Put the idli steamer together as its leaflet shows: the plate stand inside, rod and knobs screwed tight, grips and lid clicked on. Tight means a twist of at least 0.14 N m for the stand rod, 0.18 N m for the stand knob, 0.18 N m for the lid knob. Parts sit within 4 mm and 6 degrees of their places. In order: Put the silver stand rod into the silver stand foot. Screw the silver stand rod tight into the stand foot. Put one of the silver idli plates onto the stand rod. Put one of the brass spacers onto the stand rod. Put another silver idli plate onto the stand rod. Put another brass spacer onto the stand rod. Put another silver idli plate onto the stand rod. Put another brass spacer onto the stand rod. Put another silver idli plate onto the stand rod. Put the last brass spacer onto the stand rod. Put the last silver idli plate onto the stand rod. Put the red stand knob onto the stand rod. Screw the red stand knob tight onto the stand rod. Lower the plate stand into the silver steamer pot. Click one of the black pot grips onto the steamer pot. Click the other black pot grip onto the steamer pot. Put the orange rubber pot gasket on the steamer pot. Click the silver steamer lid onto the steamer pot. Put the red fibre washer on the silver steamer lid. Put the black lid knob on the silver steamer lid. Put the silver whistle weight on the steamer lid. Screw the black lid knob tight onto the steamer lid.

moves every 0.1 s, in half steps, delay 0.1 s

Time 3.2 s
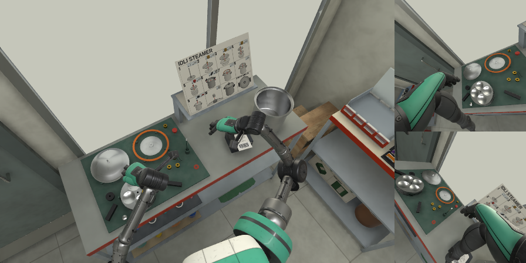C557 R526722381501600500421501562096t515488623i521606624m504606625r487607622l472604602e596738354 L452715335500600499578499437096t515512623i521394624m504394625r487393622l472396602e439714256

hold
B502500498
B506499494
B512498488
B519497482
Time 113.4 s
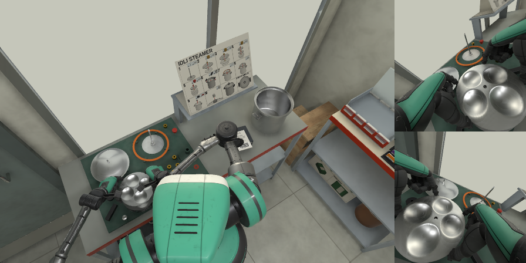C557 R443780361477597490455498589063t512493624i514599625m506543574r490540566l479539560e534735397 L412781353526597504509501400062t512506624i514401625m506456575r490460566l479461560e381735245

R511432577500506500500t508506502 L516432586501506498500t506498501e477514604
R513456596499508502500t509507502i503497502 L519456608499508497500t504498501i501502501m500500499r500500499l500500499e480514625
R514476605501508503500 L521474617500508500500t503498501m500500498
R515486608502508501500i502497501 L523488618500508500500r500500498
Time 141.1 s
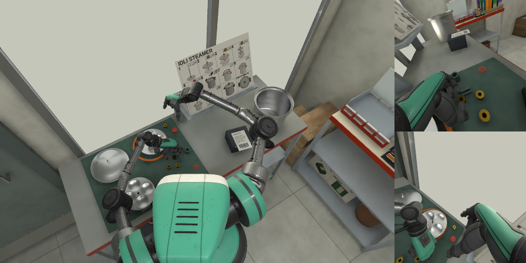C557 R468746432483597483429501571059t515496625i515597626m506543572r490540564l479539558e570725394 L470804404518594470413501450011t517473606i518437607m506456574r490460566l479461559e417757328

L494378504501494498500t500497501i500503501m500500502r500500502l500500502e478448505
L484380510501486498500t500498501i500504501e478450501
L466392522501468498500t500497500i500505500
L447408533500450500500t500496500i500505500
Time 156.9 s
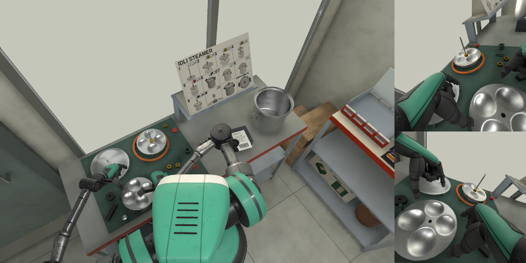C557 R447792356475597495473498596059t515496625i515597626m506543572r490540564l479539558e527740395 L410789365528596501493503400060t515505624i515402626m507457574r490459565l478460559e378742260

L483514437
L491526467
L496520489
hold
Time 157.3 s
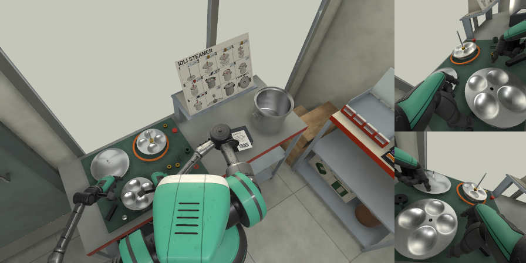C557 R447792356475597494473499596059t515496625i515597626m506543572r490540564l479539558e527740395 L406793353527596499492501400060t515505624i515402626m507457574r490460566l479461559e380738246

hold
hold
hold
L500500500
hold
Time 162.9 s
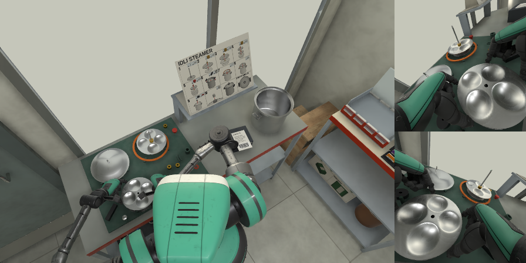C557 R445799356475597494470498595059t515496625i515597626m506543572r490540564l479539558e526744394 L411800353526597499492501400061t515505624i515402626m507457574r490460566l479461559e380739247

R496496498t502500500e494496499 L507496499
R496492498 L507492499t502498501i501501500
R495488498i500501499 L507488499
R494480499 L504482500t504497501
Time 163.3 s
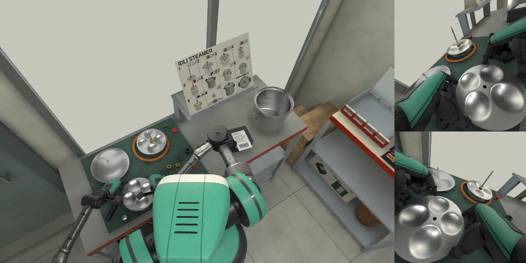C557 R444798355475597494470498595062t512493624i515597626m506543572r490540564l479539558e524743394 L412799353526597499492502400063t512507624i514401625m507457574r490460566l479461559e380739247

R496468498 L504470500t505496501
R499454502 L505454502
R498434508 L506432507500498500500t507495502i502501500
R499418517500498500500e516458507 L507416514500496500500e495482511
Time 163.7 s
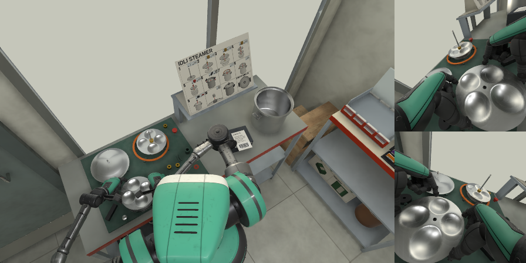C557 R444792356475597494470498595062t512493624i514596626m506543572r490540564l479539558e524741395 L412793353526597499492501400063t512507624i514401625m507457574r490460566l479461559e380738246

R501410536500492500500e536452512 L508410530500492500500t508494502i502502500
R503414556500488500500e557456515 L510414546501488498500
R505432581500484500500e577470513 L512432565499482497500t509493501
R505448599499482502500e588482509 L514448579500480500500i500502501
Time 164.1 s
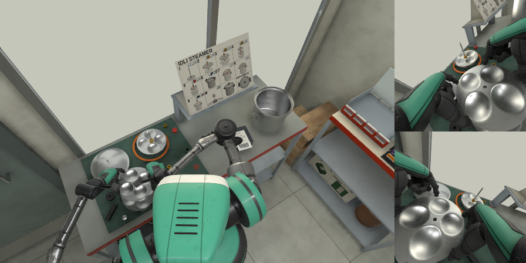C557 R444774365476597493464498593062t511493624i514596626m506543572r490540564l479539558e536731397 L413774360526597501499502400063t513507624i516401625m507457574r490460566l479461559e378737256

R506468608499478502500e586496504 L519468588500478500500t508493501
R506484613500478500500e579504501 L520484591501476498500t508493501
R505490614502478501500e563504496 L519490594503474499500t509492502
R504494612501476503500e555504494 L519494594502474501500
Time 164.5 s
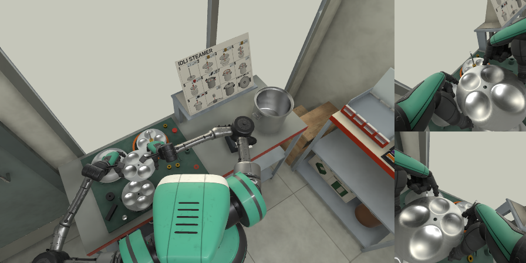C557 R446768385478597490452498588062t511493624i514596626m506543572r490540564l479539558e549730398 L415769376526597504512501401062t514506624i515401625m507457574r490460566l479461559e377738271

R504496612501476503500 L521496593500474500500
R504496612501478503500 L521494593502474501500
R502496611499478502500 L520498595502474501500t510491502
R501496608499476502500 L521496593502474501500i500501500
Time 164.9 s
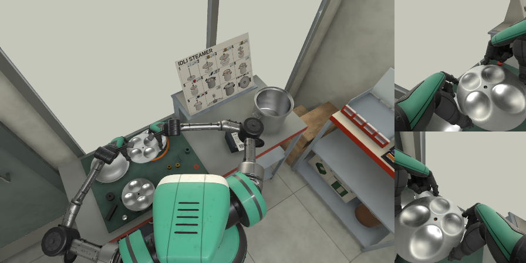C557 R447768409480597487438498579062t511493624i513597626m506543572r490540564l479539558e558731397 L418768395525597508529500404061t514506624i516402625m507457574r490460566l479461559e381739290

R501496599502478501500 L522496587503476499500e538488581
R501498584502482501500 L521496575503480499500t510492501i499501500
R499498559501486503500 L514494557502484501500
R497498536501490503500e484498501 L511496538502488501500t510492501i500499500
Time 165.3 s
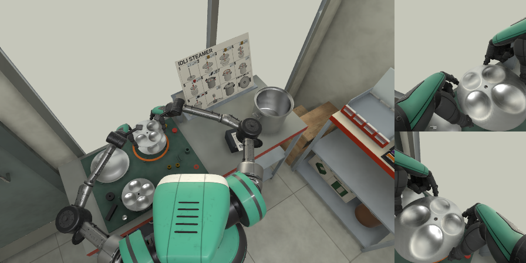C557 R448768431483597483427499569062t511493624i513597626m506543572r490540564l479539558e555733397 L422768413523597511543500410060t514505624i515403625m507457574r490460566l479461559e388737307

R496498514 L509496519
R496496498
hold
L503498503
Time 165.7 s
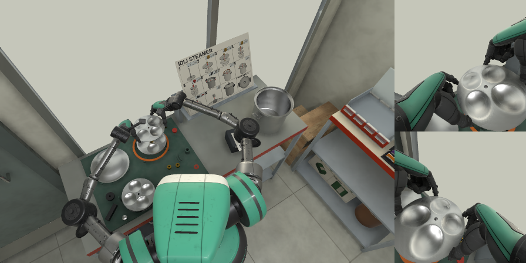C557 R448768437483597483425499566062t511493624i513597626m506543572r490540564l479539558e554733397 L423768418522597513547501412060t514504624i515402625m507457574r490460566l479461559e391737311

hold
R496500494500498500500 Lt511493501
hold
hold
R487502494500492500500 L500500500500492500500t510493502
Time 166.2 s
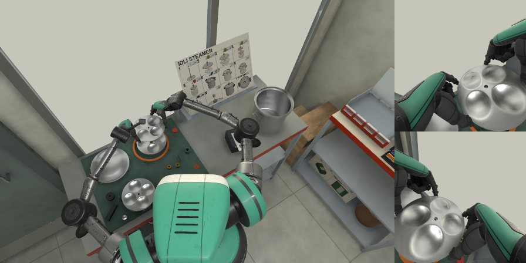C557 R448768437483597483425499566062t511493624i513597626m506543572r490540564l479539558e553733397 L423768418522597513547501412060t515505624i515402625m507457574r490460566l479461559e391737311

R479506497500486500500 L497504497500486500500
R484506497 L498506499503488499500
R491504496 L502504501
R494504493 L504504502
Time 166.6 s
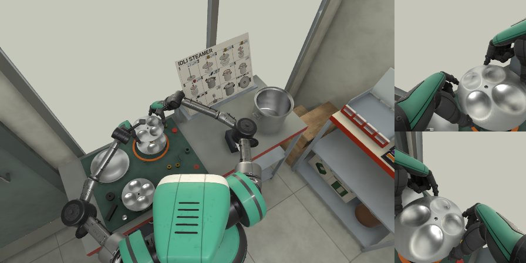C557 R446769438485597482421499561062t511493624i513597626m506543572r490540564l479539558e550734398 L422770417522597515552501415061t515505625i515402625m507457574r490460566l479461559e391737311

R497506492 L504504502500498500500t510492501
R497506492 L503504503t510492501
R496506494 L503504503
hold
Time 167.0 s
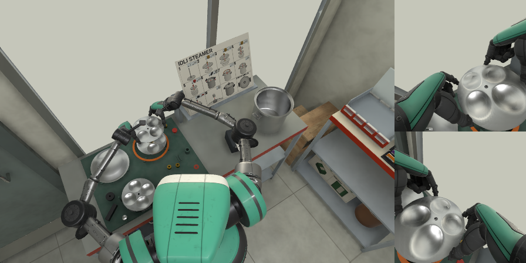C557 R446770438484597482421499561062t511493624i513597626m506543572r490540564l479539558e551734398 L422771417521597515552501415060t515505625i515402625m507457574r490460566l479461559e391738310

hold
hold
R495504491 L504502502
R495508491 L504506502
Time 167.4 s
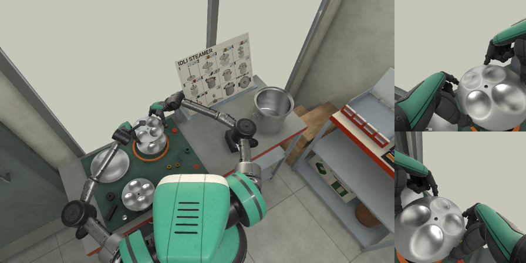C557 R446771438484597482421499561062t511493624i513598626m506543572r490540564l479539558e550734398 L422771417521597515552501415060t515504624i515402625m507457574r490460566l479461559e391738310

R495510491 L504510502
R497508492 L503508503
R497508492 L503506503t509493501
R497508492 L504506502
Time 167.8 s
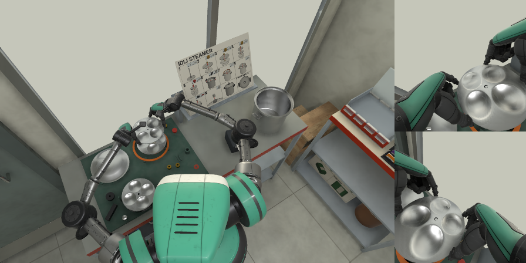C557 R446773438484597482421499561062t511493624i513598626m506543572r490540564l479539558e551735398 L422773417521597514552501415060t515505624i515402625m507457574r490460566l479461559e391739310

hold
hold
L503496503
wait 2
R496514494 L503512503
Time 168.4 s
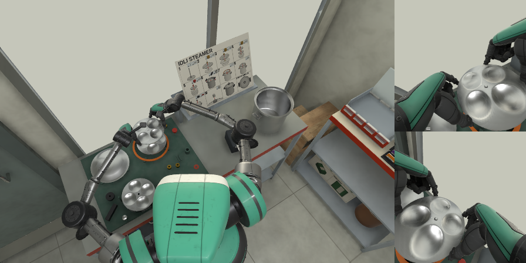C557 R446774438484597482421499561062t511493624i513598626m506543572r490540564l479539558e551736398 L422774417521597514552501415060t515504624i515402625m507457574r490460566l479461559e391740310

R496532494 L503530503
R496554494 L503550503
R496564494 L503562503t509494501
R497568492e501522498 L503566503
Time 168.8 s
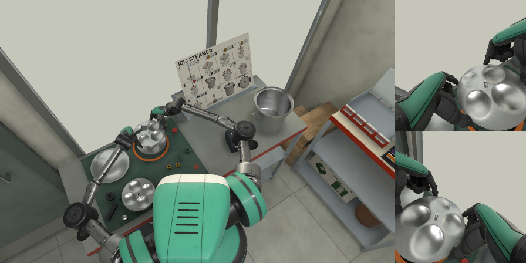C557 R446784438484597482421499561062t511493624i513597626m506543572r490540564l479539558e551740397 L422784417521597514552501415060t515504624i515402625m507457574r490460566l479461559e391744309

R497564492e499520497 L503562503e505520502
R497550492499498502500e499518497 L504548502
R496534494 L504530502
R498520495500498500500 L500518500
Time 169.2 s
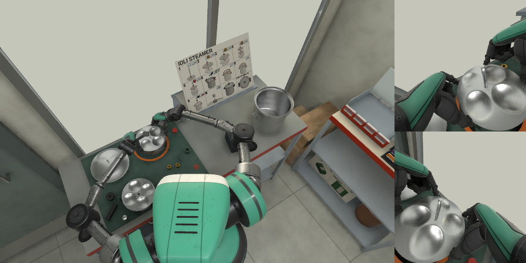C557 R446795438484597482421499561062t511493624i513597626m506543572r490540564l479539558e550743397 L422795417522597515552501415060t515505624i515402625m507457574r490460566l479461559e391748309

R501510498 L496508498
R504502502 L492502498
R506502505 L491500496t506494501
R510500511 L485498493t504495501
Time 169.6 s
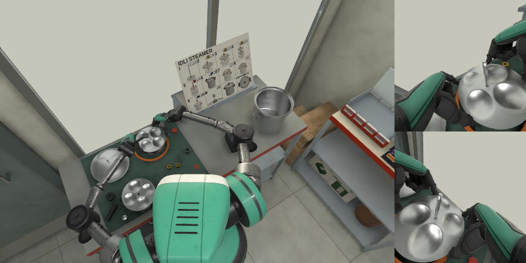C557 R446796438484597482420498560062t514493624i514597626m506543572r490540564l479539558e551744397 L421796416522596515552501415058t520503625i515402625m507457574r490460566l479461559e391748308

R515496516 L481496489t501497501
R515488516t500501500 L483488490t498500500
R511484509 L486482492t494504499
R506486505 L494486495t494505499
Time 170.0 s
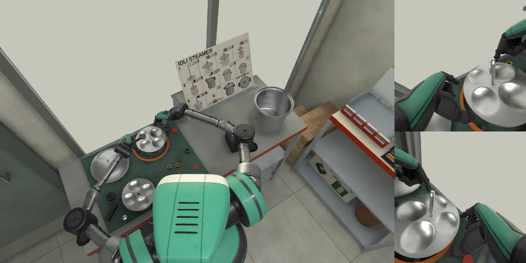C557 R449794441484597481420499560058t515495625i515594627m506543572r490540564l479539558e551744397 L417795414522596515553502415055t521500625i515402625m507457574r490460566l479461559e389748306

hold
hold
Lt499501500
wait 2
R505480489500498500500t500504500i500503499m500500502r500500502l500500501 L499476493498502499500
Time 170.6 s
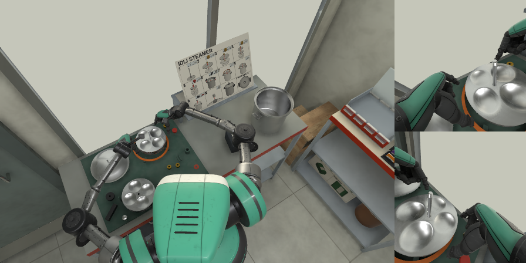C557 R449793442484597481420499560058t515495625i515594627m506543572r490540564l479539558e552743397 L417794414522596515553501415060t515505625i515402625m507457574r490460566l479461559e389747305

R511464472500494500500t500508499i500498498 L501454483498504499500
R525474441503488499500t500511494i500496498l500500501 L502452461500510500500
R537500414503480499500t500511489e564494490 L502464442500516500500
R543514401501478498500t501512484i500493490 L503474446498516499500
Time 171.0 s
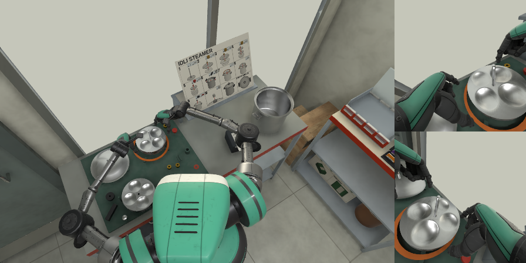C557 R453789433486597482417498555045t515506621i515590626m506543574r490540566l479539559e561741396 L417786408522597513548501412060t515505625i515402625m507457574r490460566l479461559e385745299

R545516397501476498500t501510487i501489482 L503484464498512499500
R545518397499476497500t501511492i501490484 L501494483
R544518399500476496500t500503498i501491492
R542516398502476496500t500504499i500496498 L500500500498502499500
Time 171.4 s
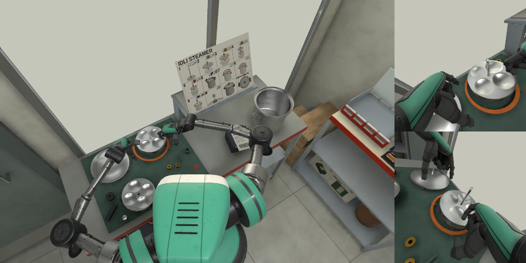C557 R463792412490598481409498540025t517520607i516577608m506543574r490540566l479539559e574742391 L417783402523597511542500409060t515505625i515402625m507457574r490460566l479461559e383744295

R542520398501476498500i500495500e545494479 L500498500
R536536415499480497500t500499500i500500499m500500499r500500499 L500498500500500500500e499492502
R526554439499486497500t500499500i500498500m500501500r500501500
R513554466498492499500t500498500m500501500r500501500
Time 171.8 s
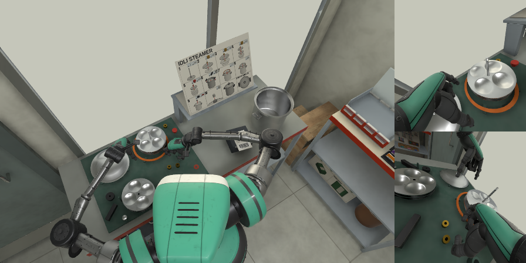C557 R471798393494598482403499526022t516521606i517573607m506543574r490540566l479539559e582742387 L417783402524597511542500409060t515505625i515402625m507457574r490460566l479461559e383743295

R505542489m500500499r500500499
R501522498t500501500m500499500r500499500
Rm500499500
Rm500500501r500500501
